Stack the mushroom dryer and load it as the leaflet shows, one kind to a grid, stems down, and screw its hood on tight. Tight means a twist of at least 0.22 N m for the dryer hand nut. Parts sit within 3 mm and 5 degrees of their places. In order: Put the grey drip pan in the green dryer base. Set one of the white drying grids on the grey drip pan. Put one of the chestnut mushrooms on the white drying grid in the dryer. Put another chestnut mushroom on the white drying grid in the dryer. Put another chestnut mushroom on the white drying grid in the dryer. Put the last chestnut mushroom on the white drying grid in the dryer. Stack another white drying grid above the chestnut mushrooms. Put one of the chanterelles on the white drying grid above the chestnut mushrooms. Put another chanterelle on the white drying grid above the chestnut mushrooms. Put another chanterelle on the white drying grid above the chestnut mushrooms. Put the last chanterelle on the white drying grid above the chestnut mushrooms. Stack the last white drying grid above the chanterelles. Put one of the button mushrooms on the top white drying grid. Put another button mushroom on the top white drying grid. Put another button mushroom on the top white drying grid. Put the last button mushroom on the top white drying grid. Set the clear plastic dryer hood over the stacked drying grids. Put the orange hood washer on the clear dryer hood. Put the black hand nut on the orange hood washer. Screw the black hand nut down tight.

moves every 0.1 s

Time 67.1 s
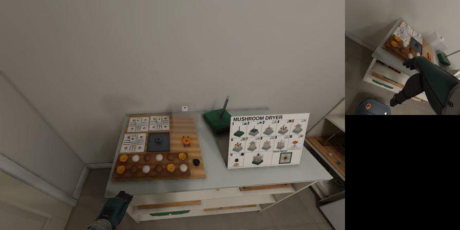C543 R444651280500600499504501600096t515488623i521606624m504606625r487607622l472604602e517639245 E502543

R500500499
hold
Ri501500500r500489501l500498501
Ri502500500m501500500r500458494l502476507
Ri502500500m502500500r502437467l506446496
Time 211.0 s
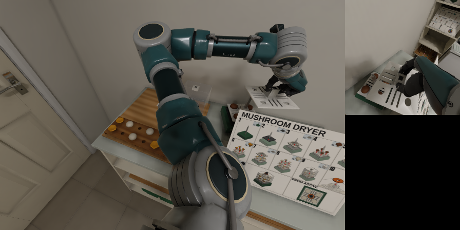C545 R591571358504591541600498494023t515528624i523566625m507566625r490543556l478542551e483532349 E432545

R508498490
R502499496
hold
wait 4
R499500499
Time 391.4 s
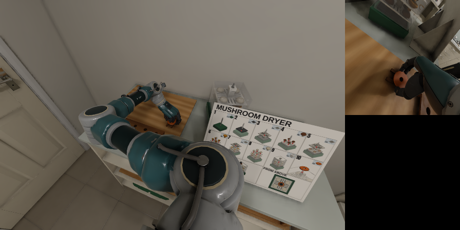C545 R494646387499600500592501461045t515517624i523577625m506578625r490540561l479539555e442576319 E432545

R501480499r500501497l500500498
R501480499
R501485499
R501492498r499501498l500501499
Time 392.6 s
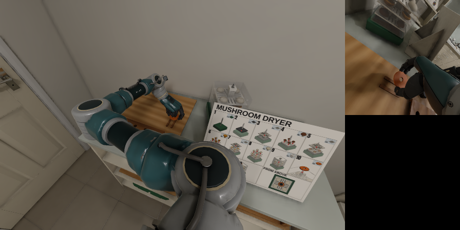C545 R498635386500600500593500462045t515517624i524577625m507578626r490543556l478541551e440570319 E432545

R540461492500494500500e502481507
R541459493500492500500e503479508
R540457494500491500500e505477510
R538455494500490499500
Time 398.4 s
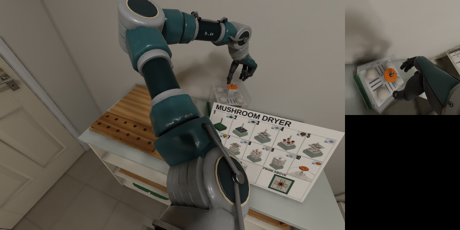C545 R569581392500600500589500545066t515506624i524587626m506587626r490540566l478539560e477519341 E432545

R485499478500482500500t500503500i500498500m500497500
R478501476500482500500t500505500i500496500m500495500
R472504476500482500500i500496500m500495500e501463471
R464508477500482500500t500504500i500496500m500496500
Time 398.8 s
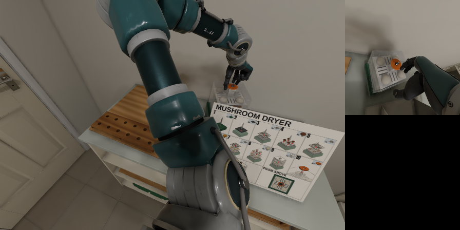C545 R559582383500600500575500566057t515511624i524583626m506582626r490540566l478539560e476504330 E432545

R459510479500483500500t500503500i500499500
R455514482500484500500t500508500i499496500m500496499r500500498l500500498
R453516486500484500500t499500500i500499500m500499500r500500501l501500500
R453519490500484500500t500504500i500496500m500497500r500500499l501500499
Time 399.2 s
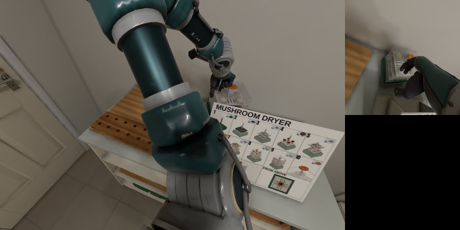C545 R543587378500600500561500580049t515516625i524580626m506579625r490540565l479539559e475493317 E432545

R454521493500484501500t500498500i500500499m500501500r500500501l500500501
R455523496500484501500
R457525497500483500500i500501500
R461525497500482500500
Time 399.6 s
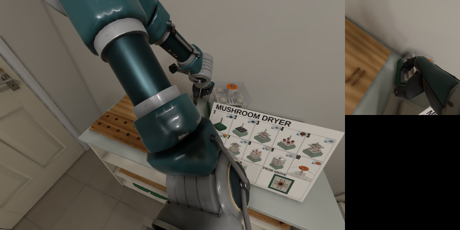C545 R522598376501600500538500592051t515514625i524580625m506580625r490540566l478539560e466496315 E432545

R466525496500482500500
R471524496500482501500
R474523496500482501500
R477522495500482501500
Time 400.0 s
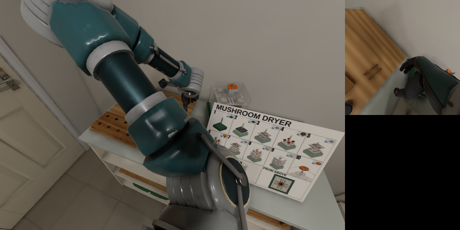C545 R510608375501600500513500599051t515514625i524580625m506580625r490540566l478539560e457507317 E432545

R479521494501482501500
R481520493501482501500
R482520492500482500500
R484519491500482500500
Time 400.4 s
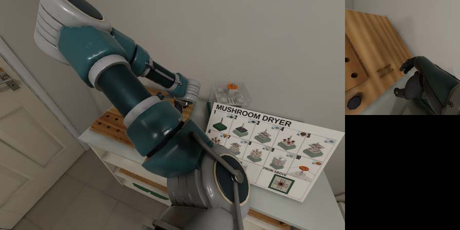C545 R502617372501600500488500599051t515514625i524580625m506580625r490540566l478539560e452516321 E432545

R486518491500482501500e500517513
R487517490500482501500e502514513
R488516489500482501500e502515512
R489515488500482500500e501515510
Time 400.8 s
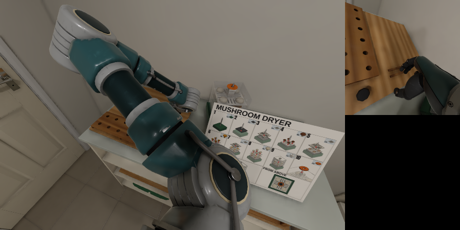C545 R497624369500600500463500593051t515514625i524580625m506580625r490540566l478539560e452522325 E432545

R489514487500482500500
R490513486500483501500
R491513485500483501500
R493512485500482500500
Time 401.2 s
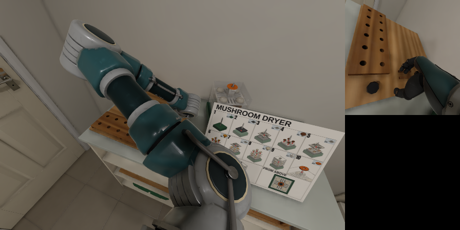C545 R493629364500600500444500583051t515514625i524580625m506580625r490540566l478539560e452528328 E432545

R493511484500482500500
R494510483500482501500
R495509482500482501500e501512507
R495507482500482500500e502511505
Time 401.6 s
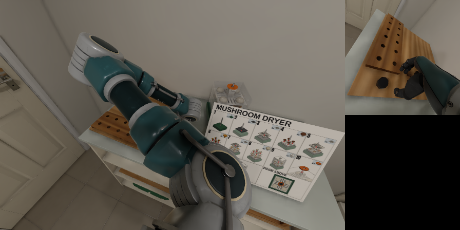C545 R490634357500600500423500563051t515514625i524580625m506580625r490540566l478539560e451534330 E432545

R496506481500482500500
R497505480500483500500
R498504481500484500500
R498502485500488501500
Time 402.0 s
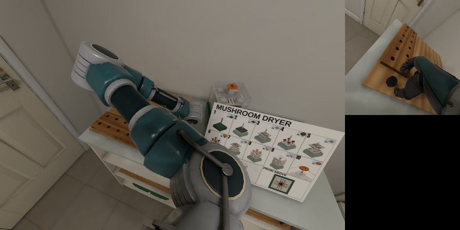C545 R489636351500600500411500546051t515514625i524580625m506580625r490540566l478539560e450538331 E432545

R499500489500492501500
hold
hold
hold
R501503499
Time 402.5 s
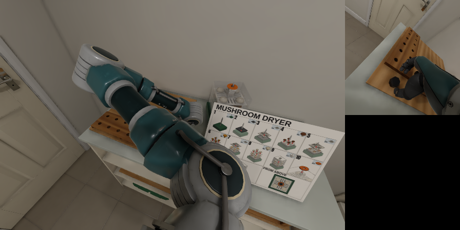C545 R489636348500600500408500539051t515514625i524580625m506580625r490540566l478539560e450540331 E432545

R501506499
R500511499
R500515499500500499500
R501518499e498520502
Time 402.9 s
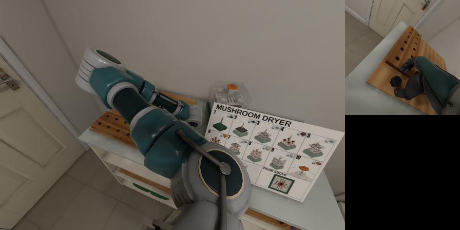C545 R489640348500600500408500539051t515514625i524580625m506580625r490540566l478539560e450543332 E432545

R501517499t500503500i500497500m500497500e495527499
R500513499t500509500i500492500m500492500
R500508499t500512500i500488500m500488500
R501504499t500511500i500488500m500489500
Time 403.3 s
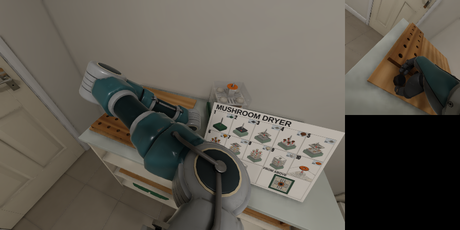C545 R488645349500600500408500539037t515521625i524572625m506574625r490540566l478539560e449550332 E432545

Rt500502500i500499500m500498500
Rt500507498i499497499m500498499r500500498l501500498
Rt501516496i499494498m500495498r500500497
R500496499t501519494i499491497m500493497r500500497l501500497
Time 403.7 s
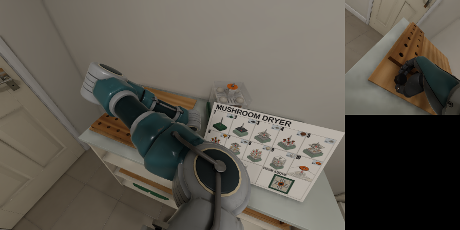C545 R489646349500600500408500539029t515525624i524569625m506570625r490540564l479539558e449551332 E432545

R500491499t501517495i499492498m500492497r500500497
R500483499t501518495i499490498m500490497r500500497l501500497
R500478498r500500497
R501479498r500500497l500500498
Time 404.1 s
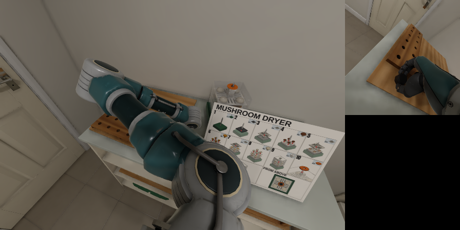C545 R489640348501600500408500539028t515526624i524568625m506570625r490540561l479539555e448547330 E432545

R501484498r500501497l500500498
R501491499
R500496499r500501498l500501498
hold
